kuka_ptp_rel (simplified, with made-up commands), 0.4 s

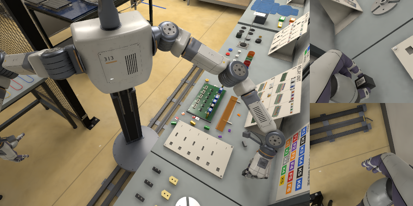R joints 107 134 -129 102 71 -76 -4, 62 -582 102, -66 24 -71, 67 -24 -71, 96, tips 15 -12 123, 21 106 124, 4 106 125, -13 107 122, -28 104 102. L joints 61 45 -86 41 129 -50 -79, 633 399 65, 0 0 -100, -61 79 1, 7, tips 15 -32 124, 15 -63 125, 7 -45 62, -10 -43 56, -22 -42 51. Torso joints 820. Base. Camera 688 -92 910, -58 24 -78, 40 92 -2

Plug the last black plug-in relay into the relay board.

L: PTP_REL {A1 0.74, A2 0.88, A3 -0.18, A4 1.64, A5 -0.76, A6 -0.02, A7 1.38}
L: GRIP(0.0)
